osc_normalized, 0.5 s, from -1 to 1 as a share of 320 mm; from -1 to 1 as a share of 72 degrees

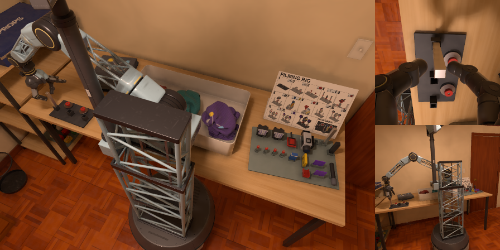R 148 823 150, 7 0 -100, 100 -3 7, 30, tips 0 -28 175, 30 124 157, 0 26 178, -30 120 161. Base. Camera -507 -310 1181, 57 22 -79, 36 -93 0

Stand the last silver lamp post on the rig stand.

[0.034, -0.057, 0.207, 0.000, 0.000, 0.000, 0.60, 0.000, 0.000, 0.000, 0.000, 0.000, 0.000, 0.000, 0.000, 0.000, 0.000, 0.000, 0.000, 0.000, 0.000, 0.000]
